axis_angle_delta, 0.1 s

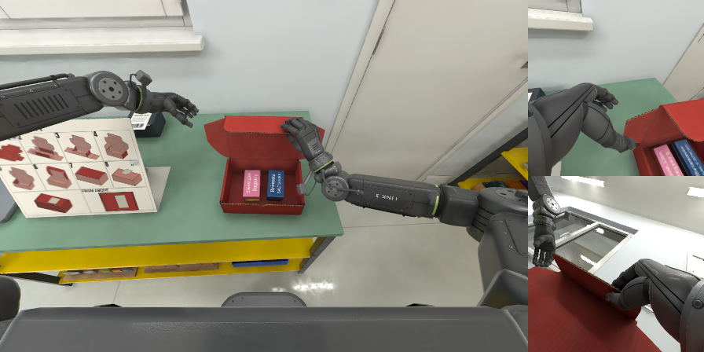R 546 -62 995, 82 53 -22, 12 22 97, 2, tips 15 35 104, 18 51 107, 4 49 106, -11 46 103, -23 43 92. L 594 207 1000, -8 -70 -71, -99 -5 16, 64, tips 13 -1 104, 18 -77 105, 4 -78 105, -11 -78 102, -23 -78 90. Base. Head 0 54. Camera 126 0 1363, 58 0 -81, 0 -100 0

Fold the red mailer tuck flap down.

right position: -0.6 -0.5 0.4; rotation: -0.18 0.57 -0.80 0.4; gripper: 0.8; thumb: 0.0 -0.5 0.0; index: 0.0 0.4 -0.1; middle: 0.0 0.4 0.0; ring: 0.0 0.5 0.0; little: 0.0 0.4 0.0
left position: 0.0 0.0 0.0; gripper: 6.3; thumb: 0.0 0.1 0.0; index: 0.0 0.0 0.0; middle: 0.0 0.0 0.0; ring: 0.0 0.0 0.0; little: 0.0 0.0 0.0
base: 0.0 0.0 0.0
head: -0.1 0.0
